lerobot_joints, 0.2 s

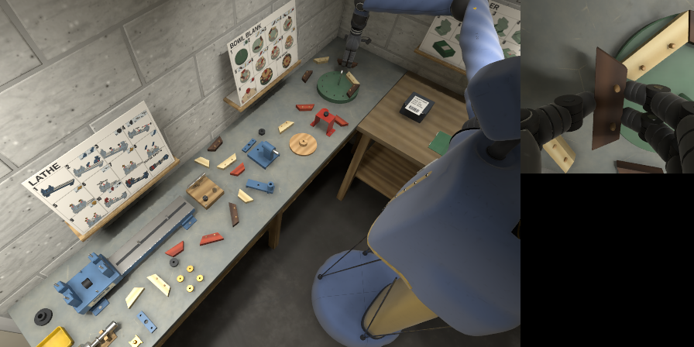R joints 108 56 -128 72 -70 16 -9, 822 -678 954, 1 0 -100, -42 91 0, 24, tips 0 -22 175, 15 24 177, -15 24 177. Torso joints 756. Base. Camera 141 698 2106, 38 -38 -84, -71 -70 0
{"j1.pos": 107.5, "j2.pos": 55.8, "j3.pos": -128.0, "j4.pos": 72.1, "j5.pos": -69.9, "j6.pos": 15.8, "j7.pos": -9.0, "grip.pos": 15, "thumb_x.pos": 0.0, "thumb_y.pos": -22.2, "thumb_z.pos": 175.3, "index_x.pos": 15.2, "index_y.pos": 24.0, "index_z.pos": 177.3, "middle_x.pos": -15.2, "middle_y.pos": 23.7, "middle_z.pos": 177.2, "t1.pos": 755.7, "forward.pos": 0.0, "left.pos": 0.0, "turn_left.pos": 0.0}

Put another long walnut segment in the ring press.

{"j1.pos": 107.4, "j2.pos": 54.4, "j3.pos": -128.3, "j4.pos": 72.2, "j5.pos": -68.9, "j6.pos": 16.6, "j7.pos": -15.8, "grip.pos": 6, "thumb_x.pos": 0.0, "thumb_y.pos": 5.0, "thumb_z.pos": 162.3, "index_x.pos": 15.2, "index_y.pos": 1.3, "index_z.pos": 168.7, "middle_x.pos": -15.2, "middle_y.pos": 1.0, "middle_z.pos": 168.6, "t1.pos": 755.7, "forward.pos": 0.0, "left.pos": 0.0, "turn_left.pos": 0.0}
